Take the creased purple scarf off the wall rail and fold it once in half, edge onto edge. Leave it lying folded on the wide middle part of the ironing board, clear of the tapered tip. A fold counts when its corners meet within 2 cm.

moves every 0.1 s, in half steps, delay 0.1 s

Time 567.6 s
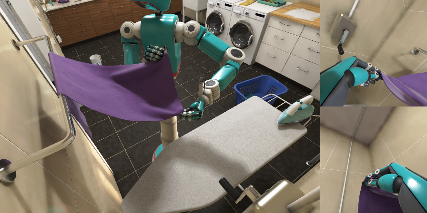C546 R497573384565476428444421475000t510527583i517534583m503530584r492528581l483530572e453631437 L513603343404505474474500597000t510471583i514464584m502471583r492471581l482470572e569597416

R517490510514488492500e502484480 L549424487507504476500e505426499
R522488510515488490500e502478476 L554418490507502472500e500440500
R527488513518486492500e502474473 L558418496506502469500
R531494518522486494500e501474475 L559426502506502469500
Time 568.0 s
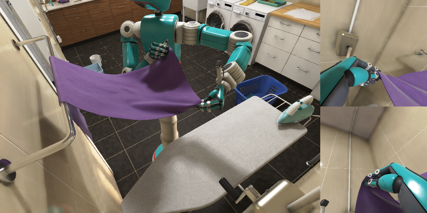C546 R501571385569479431442427464000t510527583i517534583m503530584r492528581l483530572e453628434 L523590340405521477476500597000t510471583i514464584m502471583r492471581l482470572e571586416

R538502522522484499500e499470474 L558440508506504469500
R543508525521482503500e497468473 L557456517507506472500
R547518527523480509500e497466473 L558476524507506472500
R552526530522480513500e499464474 L557494529504506472500
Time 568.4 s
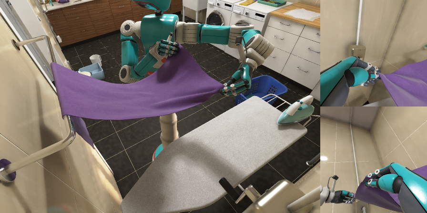C546 R510572389577489437446435446000t510527583i517534583m503530584r492528581l483530572e453622429 L537578340412543481478500598000t510471583i514464584m502471583r492471581l482470572e570579417

R554536531520480517500e495462476 L555512532505506475500
R549544531516480521500e491462479 L551528532504504477500
R544552528512478523500e488466484 L546542532503502479500
R542558527508478526500e494480490 L542554531504502481500
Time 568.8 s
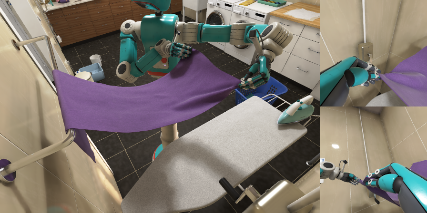C546 R521580394585507448463439430000t510527583i517534583m503531584r492528581l483530572e452615424 L550580346421559486482500598000t510471583i514464584m502471583r492471581l482470572e572579420

R538556527507478525500e500490496 L536556530504500486500
R533548524506480522500e501482491 L531550527503500488500
R524538519504486516500e501480491 L523538520502500489500
R515526513502490513500e503486495 L514526515501500491500
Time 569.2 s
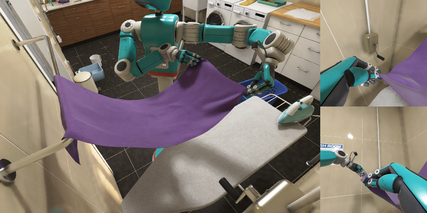C546 R530592399590525463485439422000t510527583i517534583m503531584r492528581l483530572e451611422 L559592351428568487482500598000t510471583i514464584m502471583r492471581l482470572e577583425

R508514509e504494498 L506514510
L500504507
hold
hold
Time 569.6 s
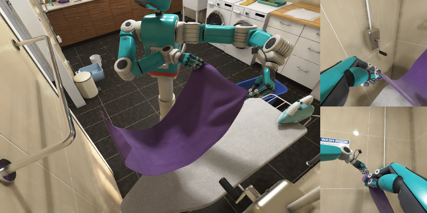C546 R533596401590530467492439421000t510527583i517534583m503531584r492528581l483530572e452610421 L561596352430571488482500598000t510471583i514464584m502471583r492471581l482470572e578584427

hold
hold
L496496507
hold
